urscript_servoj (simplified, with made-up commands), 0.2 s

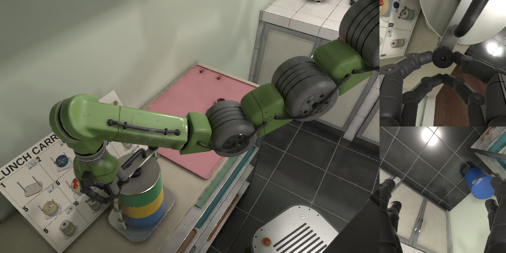R joints 32 -26 81 54 125 141 29, 409 -397 201, 0 0 -100, 42 91 0, 126, tips 18 -74 147, 18 74 147, -18 74 147, -18 -74 147. L joints 71 49 0 66 117 151 96, 270 736 244, 0 1 -100, -65 -76 0, 22, tips 18 19 146, 18 -19 146, -18 -4 145, -18 5 145. Torso joints 835. Base. Camera -148 760 859, 59 -37 -72, -53 -85 0
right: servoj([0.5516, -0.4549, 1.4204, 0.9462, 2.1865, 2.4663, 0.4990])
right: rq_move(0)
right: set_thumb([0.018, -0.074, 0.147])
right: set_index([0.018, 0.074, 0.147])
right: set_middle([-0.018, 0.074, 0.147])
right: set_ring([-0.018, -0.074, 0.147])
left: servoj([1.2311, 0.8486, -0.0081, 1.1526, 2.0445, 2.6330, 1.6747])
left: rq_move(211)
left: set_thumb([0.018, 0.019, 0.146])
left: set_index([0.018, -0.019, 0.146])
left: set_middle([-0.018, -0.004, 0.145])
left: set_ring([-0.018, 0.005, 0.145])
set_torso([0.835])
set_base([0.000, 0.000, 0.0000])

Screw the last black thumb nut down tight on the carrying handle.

right: servoj([0.5522, -0.4558, 1.4206, 0.9470, 2.1869, 2.4660, 0.4986])
left: servoj([1.2297, 0.8527, 0.0004, 1.1317, 2.0621, 2.6121, 1.5366])
left: rq_move(242)
left: set_thumb([0.018, -0.005, 0.135])
left: set_index([0.018, 0.014, 0.129])
left: set_middle([-0.018, 0.026, 0.124])
left: set_ring([-0.018, -0.025, 0.125])
set_base([0.000, 0.000, -0.0002])
